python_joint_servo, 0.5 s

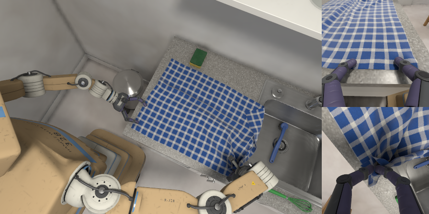R joints 70 76 -87 48 -69 9 95, 288 -698 958, 9 -2 -100, 85 -52 9, 0, tips 0 -10 145, 0 7 145. L joints 43 -6 -69 54 -36 -2 117, 358 -186 923, 4 -85 -53, -100 -4 0, 79, tips 0 48 146, 0 -47 146. Torso joints 634. Camera 142 -389 1956, 27 12 -96, 43 -90 1
right.servo_j([1.217, 1.333, -1.522, 0.831, -1.200, 0.154, 1.652])
right.gripper.move(0.000)
right.move_thumb(0.000, -0.010, 0.145)
right.move_index(0.000, 0.007, 0.145)
left.servo_j([0.751, -0.102, -1.213, 0.936, -0.635, -0.027, 2.034])
left.gripper.move(0.079)
left.move_thumb(0.000, 0.048, 0.146)
left.move_index(0.000, -0.047, 0.146)
torso.move(0.634)

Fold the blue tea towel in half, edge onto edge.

right.servo_j([1.255, 1.339, -1.538, 0.837, -1.223, 0.148, 1.651])
right.move_thumb(0.000, 0.000, 0.140)
right.move_index(0.000, -0.008, 0.137)
left.servo_j([0.758, -0.088, -1.209, 0.980, -0.645, -0.048, 2.058])
torso.move(0.626)
